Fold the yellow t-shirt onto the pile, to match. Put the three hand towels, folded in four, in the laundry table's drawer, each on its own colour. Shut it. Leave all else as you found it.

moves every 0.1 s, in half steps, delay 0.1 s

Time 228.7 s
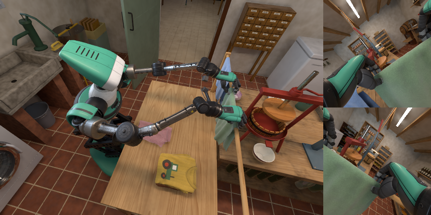C550 R594639350553585500584447491017t515527625i521559626m504558626r487557623l472552609e473647333 L604639399549584478420554526016t515470625i521439627m504440626r487442623l472448609e503653464

hold
R497500500 L497502500
R496498501r501496498 L496500501r501504498
R496498501l501499500 L496498501
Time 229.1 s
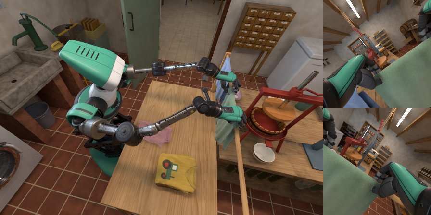C550 R594639351553585500584447491017t515527625i521560626m504558627r487557623l472552609e473647333 L604639399549584479420553526016t515470625i521439627m504440626r487442623l472448609e503653464

R493496501 L493496501
R491492502r500497499 L491494502
R491490502i500492498 L491494502r500503499
R493492503t500511497 L493494501
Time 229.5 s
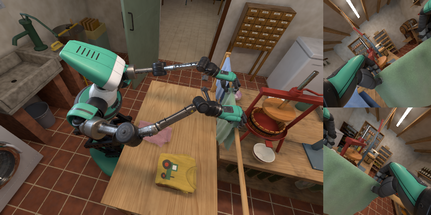C550 R593638351553585500585447491016t516528625i521560626m504558627r487557622l473551609e473647333 L603638399549585479419553526014t515469625i521440627m504441626r488443622l472448609e503652464

R494496502m501494498 L496496501
R498500501i499496499l500499500 L500498500r500501500
R500498500m500495498r500499500 L498498501
R498496501t500502500 L496496501
